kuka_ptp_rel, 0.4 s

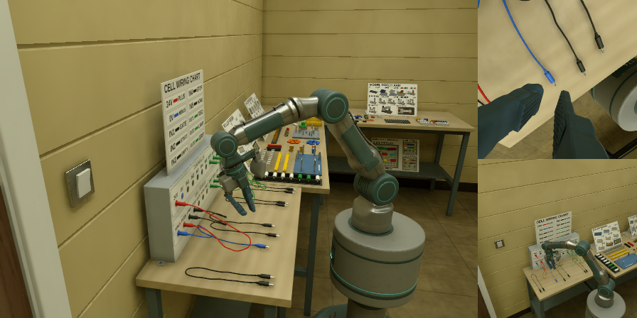R joints -37 31 80 4 89 -99, 438 332 150, -31 -15 -94, -65 -68 33, 19. Torso joints 28. Base. Camera 125 1365 716, 30 -89 -34, -95 -32 0

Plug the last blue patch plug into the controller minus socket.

PTP_REL {A1 -6.61, A2 0.90, A3 5.74, A4 -9.90, A5 -5.78, A6 -18.83}
